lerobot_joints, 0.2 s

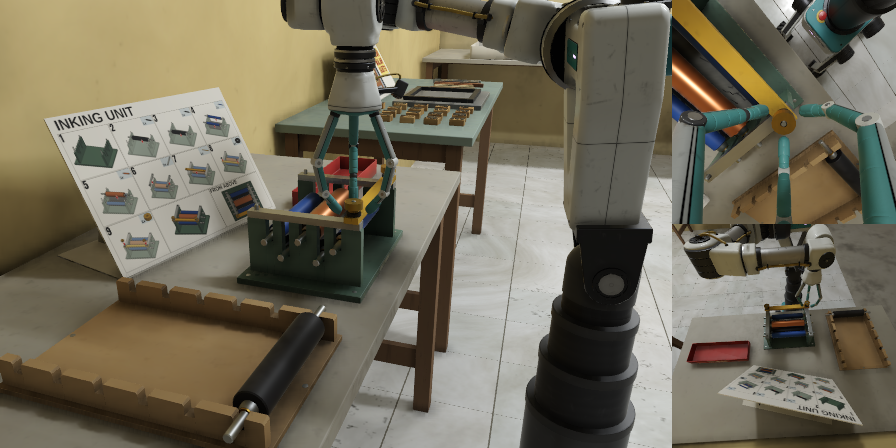R joints 105 27 -92 116 -81 89 165, 376 5 154, 0 0 -100, -25 97 0, 43, tips 0 -28 199, 24 14 200, -24 14 200. Torso joints 281. Camera 179 836 457, 24 -90 -37, -97 -26 0
{"j1.pos": 105.4, "j2.pos": 27.1, "j3.pos": -91.7, "j4.pos": 116.2, "j5.pos": -80.9, "j6.pos": 88.8, "j7.pos": 164.7, "grip.pos": 25, "thumb_x.pos": 0.0, "thumb_y.pos": -27.9, "thumb_z.pos": 199.2, "index_x.pos": 23.8, "index_y.pos": 14.2, "index_z.pos": 199.6, "middle_x.pos": -24.2, "middle_y.pos": 13.9, "middle_z.pos": 199.6, "t1.pos": 281.2}

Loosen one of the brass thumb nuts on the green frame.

{"j1.pos": 105.4, "j2.pos": 27.1, "j3.pos": -91.6, "j4.pos": 116.2, "j5.pos": -80.9, "j6.pos": 88.8, "j7.pos": 164.6, "grip.pos": 19, "thumb_x.pos": 0.0, "thumb_y.pos": -23.9, "thumb_z.pos": 199.2, "index_x.pos": 19.8, "index_y.pos": 11.2, "index_z.pos": 199.6, "middle_x.pos": -19.2, "middle_y.pos": 10.9, "middle_z.pos": 199.6, "t1.pos": 281.2}
